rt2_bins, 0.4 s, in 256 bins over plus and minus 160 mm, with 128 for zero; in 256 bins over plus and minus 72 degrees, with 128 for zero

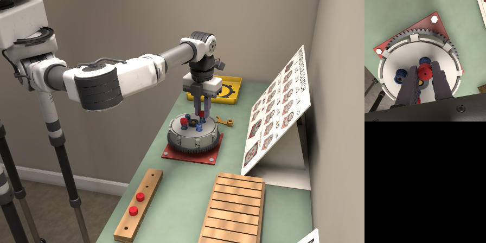R 697 132 117, 0 0 -100, 96 -27 0, 20. Base. Camera 895 -813 685, -23 82 -53, 97 25 -3

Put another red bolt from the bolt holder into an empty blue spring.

0 127 128 127 128 128 37 255 128 128 128
